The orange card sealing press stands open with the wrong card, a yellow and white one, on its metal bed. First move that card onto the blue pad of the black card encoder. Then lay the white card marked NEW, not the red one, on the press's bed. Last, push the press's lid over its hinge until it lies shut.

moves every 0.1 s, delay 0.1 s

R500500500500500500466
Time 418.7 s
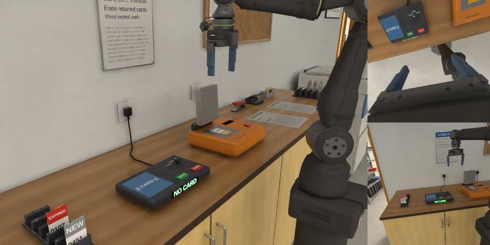C519 R529541491500600500563500578110

R501503505
R502508512
R503515522
R505522530
R507527538
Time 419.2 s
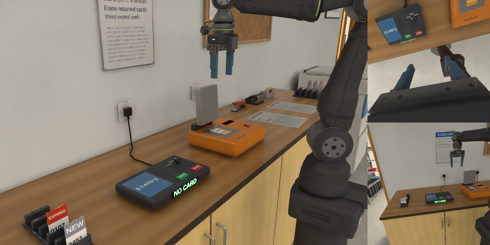C519 R530545498500600500563500578076

R508530544
R508532547
R508532548
R508532548
R508533549
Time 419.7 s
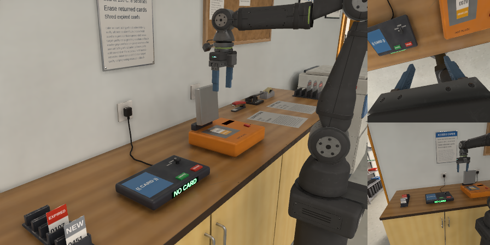C519 R534561521500600499563501578076

R508533548
R508534546
R509535547
R509535545
R508536545
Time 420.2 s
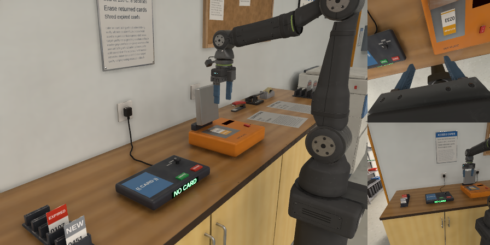C519 R538578545500600499563501578076

R507538545
R507539542
R507539538
R506535530
R503530523
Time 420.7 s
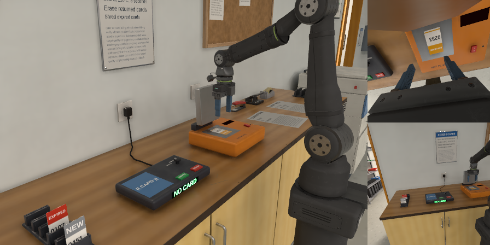C519 R542598566500600499563501578076

R502522515
R501515509
R501508504
hold
hold
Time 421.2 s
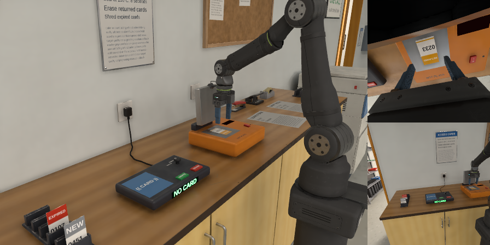C519 R542606571500600500563500578076

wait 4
R500507501500500500490
R499514501
R499522501
R499524501
R500522501
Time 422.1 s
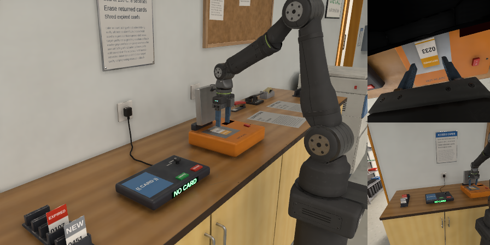C519 R542611572500600500563500578066

R500517500
R500510500
R500507500
hold
R500502500
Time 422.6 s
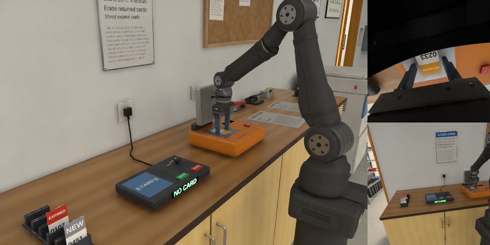C519 R542619572500600500563500578066

hold
hold
R500502500500500500496
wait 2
R500502500500500500496
hold
R500502500500500500496
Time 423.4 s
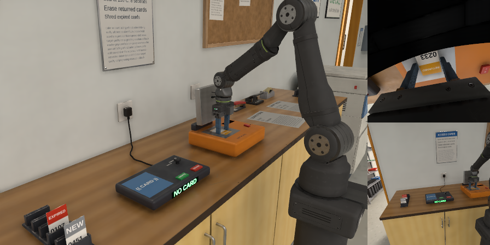C519 R542619572500600500563500578057

hold
R500502500500500500496
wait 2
R500499500500500500506
R500493500
R499485498
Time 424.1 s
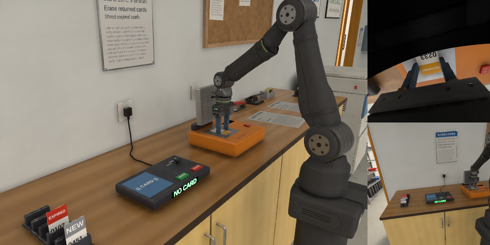C519 R542619572500600500563500578053

R497479495
R496480494
R496485495
R497491496
R498495498
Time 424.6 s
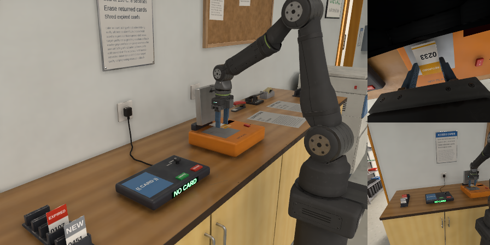C519 R541611570500600500563500578053

hold
hold
hold
R495500493
R490499485
R483497476
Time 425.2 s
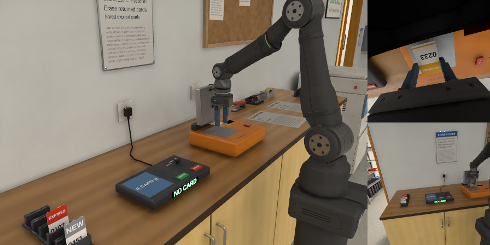C519 R540609569500600500563500578053

R477497469
R472497461
R470497457
R469496454
R468497453
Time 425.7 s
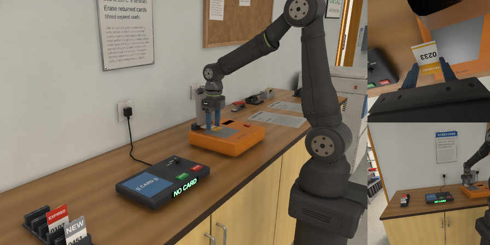C519 R528608552500600500563499578053

R468498452
R469499454
R469499454
R467499454
R468500455
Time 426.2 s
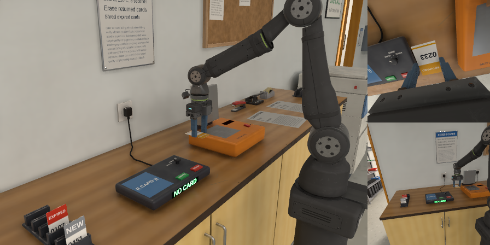C519 R512607528500600501563499578053

R468501455
R468501455
R468501455
R468501456
R468503455
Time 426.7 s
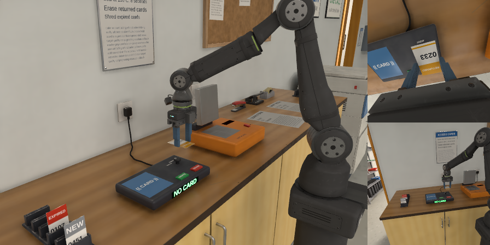C519 R496607504500600500563499578053

R468506455
R467509454
R468513455
R470517458
R474524464
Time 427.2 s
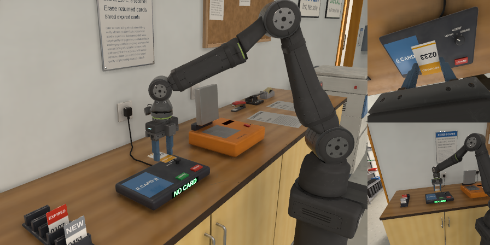C519 R480610481500600500563499578053

R479529470
R487529480
R493526488
R497518496
R499512499
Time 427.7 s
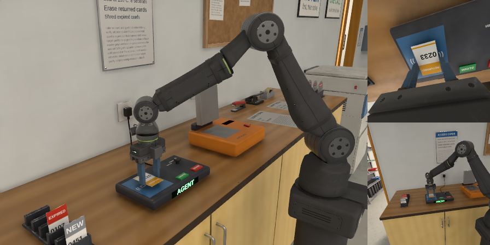C519 R471624468500600500563500578053

hold
hold
R501501500500500500523
hold
hold
hold
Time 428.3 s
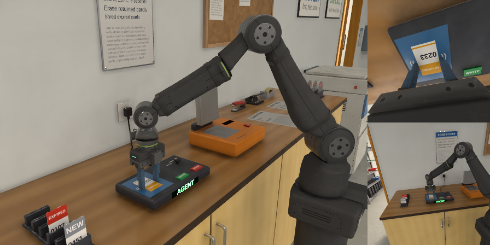C519 R471626467500600500563500578056

R500501501
hold
R500500500
R500493500
R499483497501500502500
R495473489504500505500
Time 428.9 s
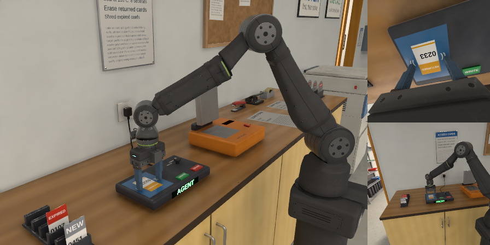C519 R471625467500600500563500578076

R492470478507500508500
R489472465510500511500
R487476455511500513500
R486483451511500513500
R486487450511500513500
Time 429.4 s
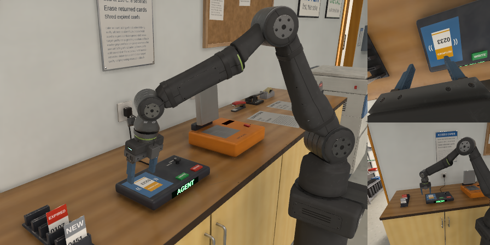C519 R467611451483597514563500578076

R486491448510500513500
R486491446510500514500
R485493449510500513500
R484495446511499513500
R481497448511499513500
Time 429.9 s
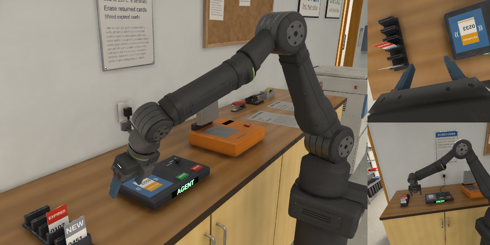C519 R460606425461587531563500578076

R480499448510500513500
R478501452510500513500
R478503456509500512500
R480504465508500510500
R483505474506500507500
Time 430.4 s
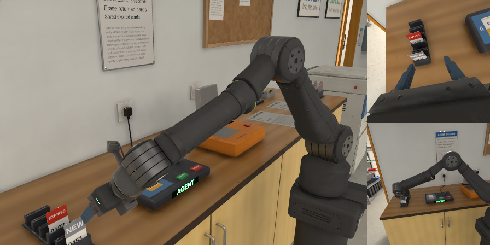C519 R451606402446572544563500578076

R488504485504499505500
R491503490502499503500
R496501496
hold
hold
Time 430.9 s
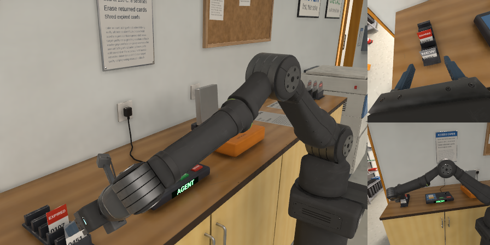C519 R445608394440564548562500578076

hold
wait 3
R496504503500500500490
R491509507
R485515511
R483517513
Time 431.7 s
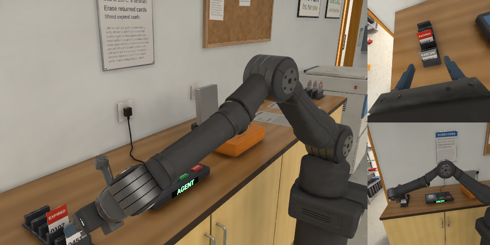C519 R443610395440564548562500578073

R484517513
R487514511
R491508507
R494506505
R498503502
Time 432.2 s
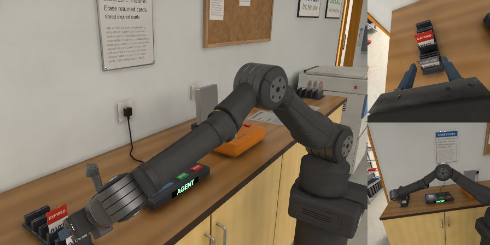C519 R436617401440564548562500578066

hold
R500500500
hold
R500500500500500500494
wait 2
R500500500500500500494
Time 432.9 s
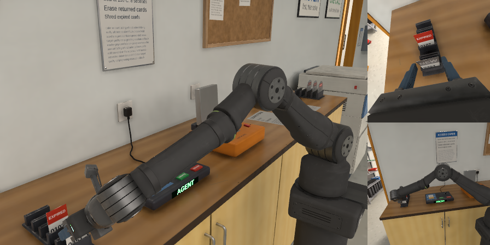C519 R436617401440564548562500578060

R500500500500500500494
R500500500500500500494
R500500500500500500494
hold
R500499500500500500494
R500493500
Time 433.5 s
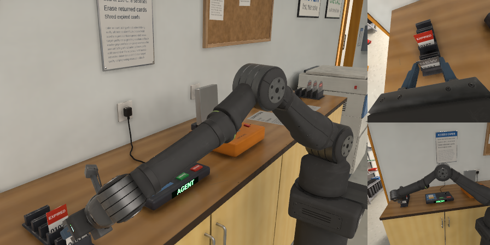C519 R436617401440564548562500578053

R500486500
R500479501
R500478501
R499479501
R499485500
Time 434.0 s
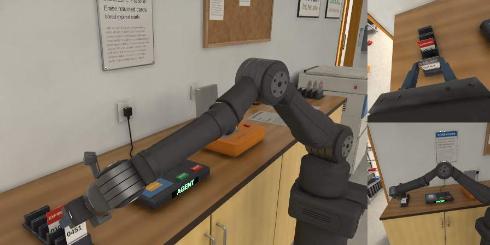C519 R436609401440564548562500578053

R499492501
hold
R500500500
hold
R501499501
R506497507498502499500
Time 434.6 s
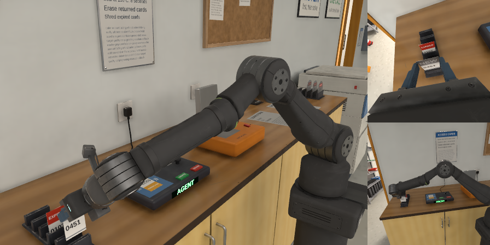C519 R435606401440564548562500578053

R512495515495503498500
R520492525491505497500
R527490533489506496500
R533488540486508495500
R535490544485509495500
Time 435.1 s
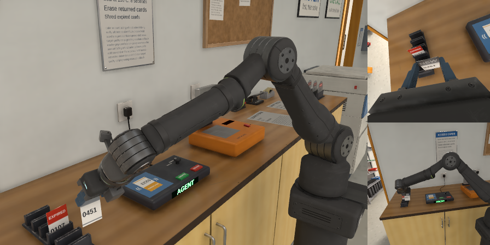C519 R444602413446572543568507573053

R536492545484511496500
R537494545484513496500
R535496544485513497500
R535497545485514497500
R533497542486514498500
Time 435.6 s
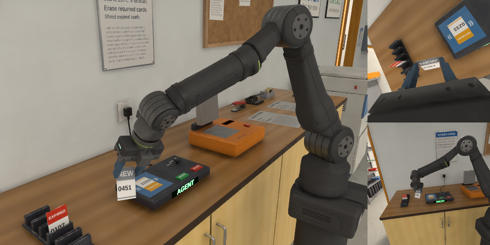C519 R462599436458586531582520554053

R532497541486515499500
R531497538486515500500
R530498538487516500500
R529498537488516501500
R528499536488516501500
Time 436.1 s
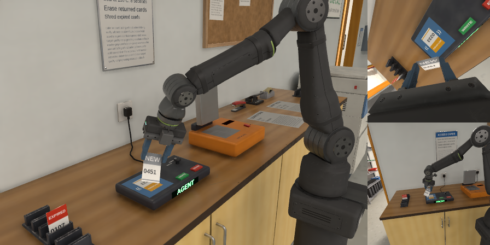C519 R478598457466592519593530524053

R527499534488516502500
R526499534489517502500
R526499534490517502500
R525500534490517502500
R524500533490517503500
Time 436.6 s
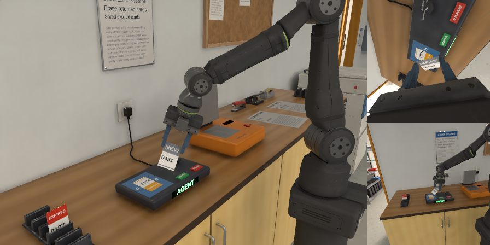C519 R492598475466594509593534490053

R523499533490518504500
R522499531491518504500
R522499531492518504500
R521500531492518504500
R521501531492518504500
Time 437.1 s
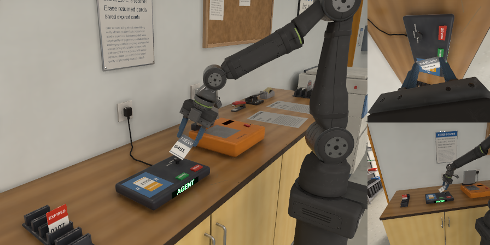C519 R503597491462592505582536456053

R521501531493518504500
R520501530493518504500
R519501530493519504500
R519501530494519505500
R520502530494518505500
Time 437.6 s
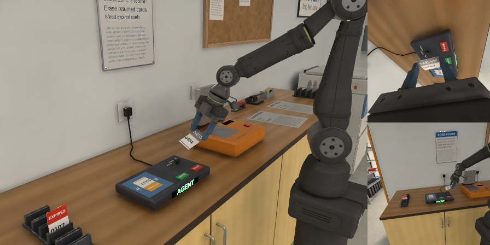C519 R513598507457590505560533427053

R520501530494519505500
R518502529495519505500
R518502530495519505500
R518503530495518505500
R519503530495518504500
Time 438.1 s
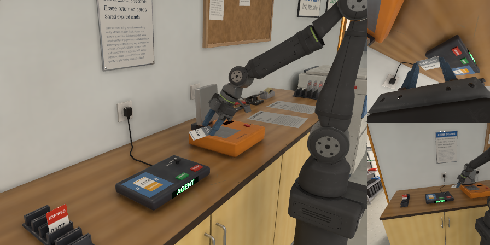C519 R523599522451587511530528409053

R519503530495519505500
R518503530495519505500
R518504530495520505500
R517504531495519504500
R518505531496519504500
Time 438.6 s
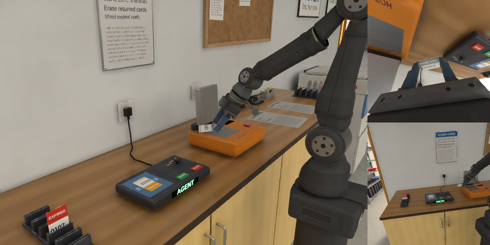C519 R532601537449584519495520402053

R518506532496519505500
R518507532496520505500
R518509533495520504500
R518510533495519504500
R517511533495519504500
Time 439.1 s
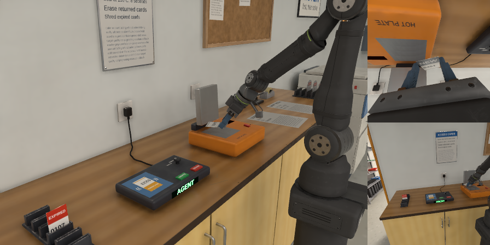C519 R541604554451582529462510408053

R515513533496519504500
R512515531496517504500
R506521524497511503500
R501524514498506501500
R499521506
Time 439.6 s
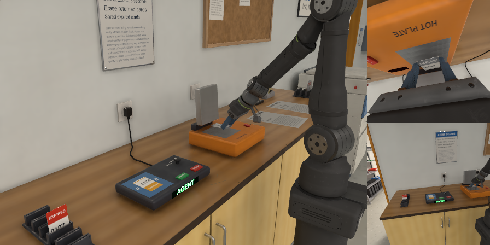C519 R547613568454581536438500421053

R500513501
R500507500
R500502500
hold
hold
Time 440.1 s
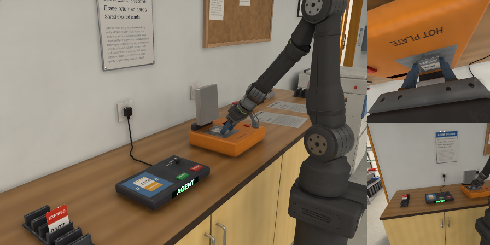C519 R546618569455581536437500422053

R500500500500500500539
hold
hold
hold
hold
hold
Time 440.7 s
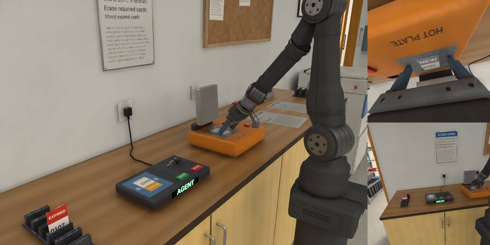C519 R546618569455581536437500422092

R500495500
R501487499
R500476498499499500500
R499464498496497500500
R498454499493496499500
R498447499490494498500
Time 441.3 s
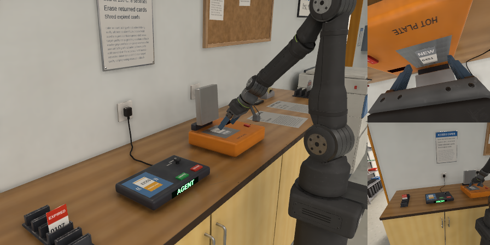C519 R546609569454582534439498421092

R497445500488494494500
R496445502488494490500
R495449505489495486500
R494450507490496484500
R491457510491498483500
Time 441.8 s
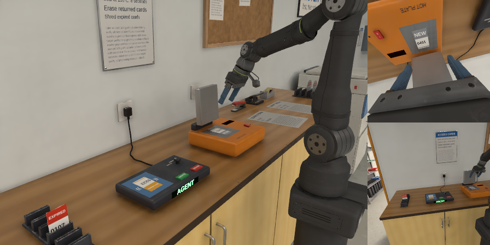C519 R545581569463592514445491417092

R487463512492499482500
R481473518493501482500
R473480524495501484500
R464486530496501487500
R459491533498501492500
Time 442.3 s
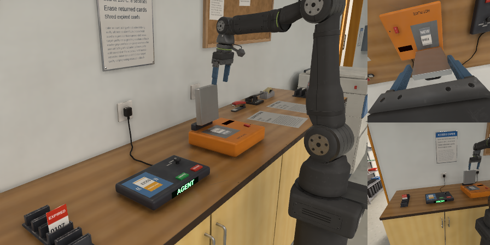C519 R537563577493600502444498418092

R458502533
R459514532
R470526524
R485535511
R496534501
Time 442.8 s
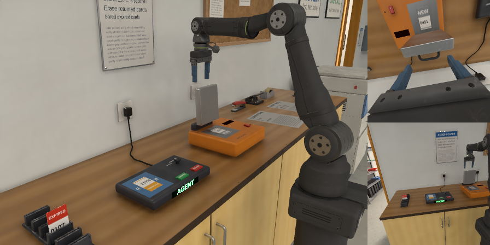C519 R520564591500600500443500418092

R500526498
R501516499
R501507500
R500502500
hold
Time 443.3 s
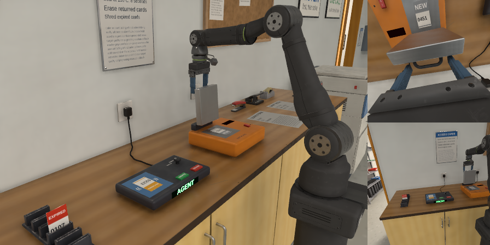C519 R518577592500600500443500418092

hold
R507500494
R514501488
R522501482
R525504479
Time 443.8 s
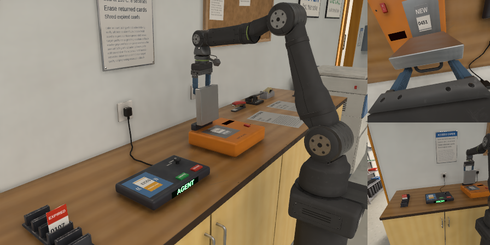C519 R521577589499600501443500418092

R530507475
R529511476
R529514476499499499500
R527519478
R524522479
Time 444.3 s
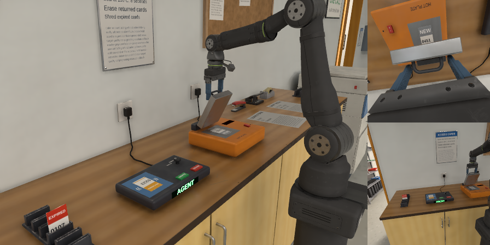C519 R534581579499600500443500418092

R522525481
R520529483
R517531487
R514533489
R511533491
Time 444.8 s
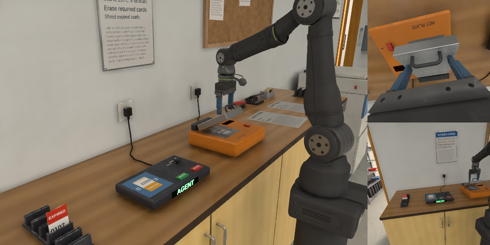C519 R546597569500600500443500418092

R508531493
R505528496
R502520499
R501512500
R500506500
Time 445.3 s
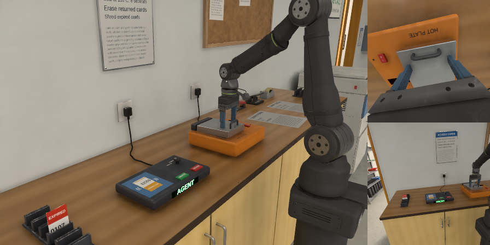C519 R549609567500600500443500418092

hold
hold
hold
R500492500500500500518
R501484500
R503473498
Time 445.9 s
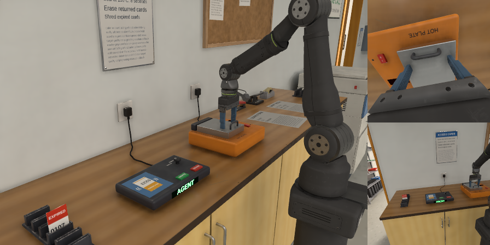C519 R549609567500600500443500418092

R505465496
R511458490
R516458486
R518460485
R515468488
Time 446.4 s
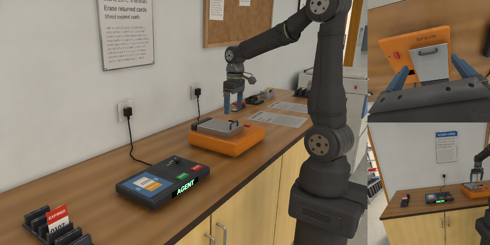C519 R554590563500600500443500418110

R512477491
R507485494
R504492497
hold
R500500500
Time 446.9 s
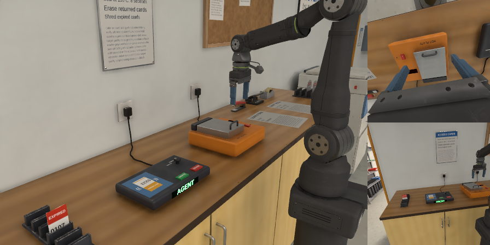C519 R558581559500600500443500418110

hold
hold
hold
hold
hold
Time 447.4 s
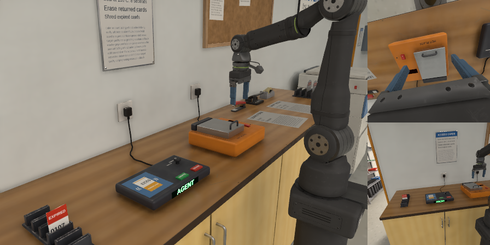C519 R558581559500600500443500418110

hold
hold
